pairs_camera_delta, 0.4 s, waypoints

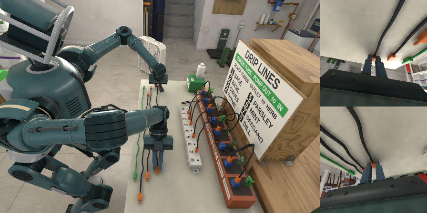R -11 235 687, -4 100 8, 100 4 3, 12. L -16 -139 1137, -5 27 96, -100 -4 -5, 12. Base. Camera 1435, 6 -77 -64

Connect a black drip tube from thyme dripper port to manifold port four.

R: position x=+0 y=-11 z=-7 rotation rx=+1.0 ry=+0.7 rz=+0.0 grip=-12 | L: position x=+1 y=-9 z=-10 rotation rx=-0.8 ry=+0.0 rz=-0.8 grip=-12
